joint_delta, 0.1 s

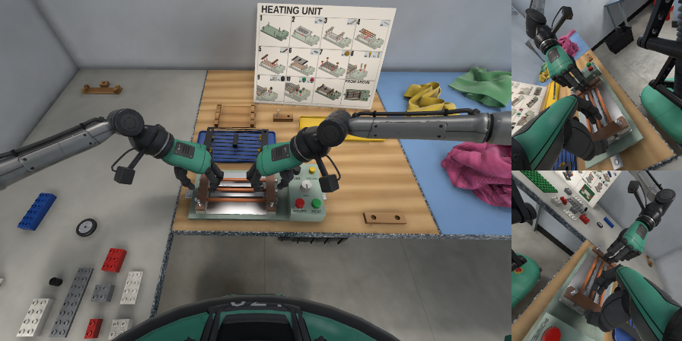R joints 84 45 -109 106 98 -33 -39, 396 -35 870, 5 2 -100, 2 100 2, 36, tips 15 21 124, 24 72 125, 6 72 125, -10 40 66, -21 40 59. L joints 47 56 -64 104 94 -59 -55, 397 133 868, -2 -1 -100, -1 100 -1, 36, tips 15 -21 125, 23 -72 126, 6 -72 125, -10 -40 66, -22 -40 59. Torso joints 318. Base. Head 0 52. Camera 98 0 1363, 57 0 -82, 0 -100 0

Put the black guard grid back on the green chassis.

R522467516471506482517499t500500500i500500500m500500500r500500500l500499501 L515518520504521479508500t500500499i500500500m500500500r500500500l501501501
